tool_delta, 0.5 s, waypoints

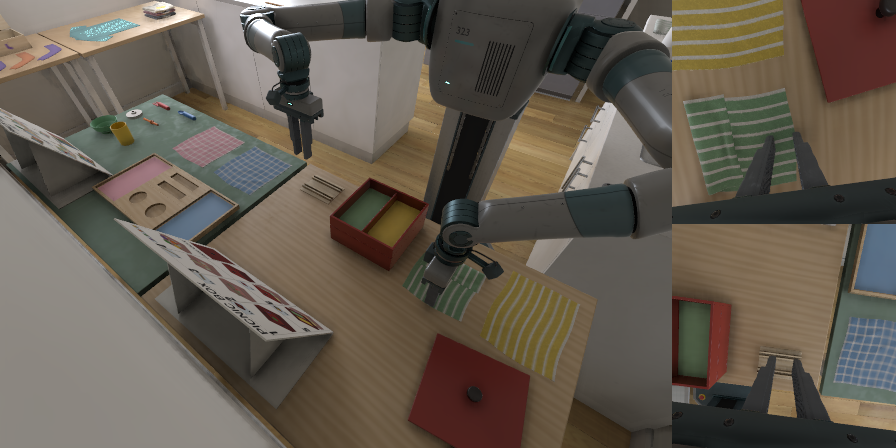R -106 533 747, -1 100 0, -79 -1 61, 25. L 218 697 387, 1 100 0, -61 1 -79, 28. Base. Camera 722, -2 75 67, 100 3 0

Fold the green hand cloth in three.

R500500500 L500499513500500500500 B500500500
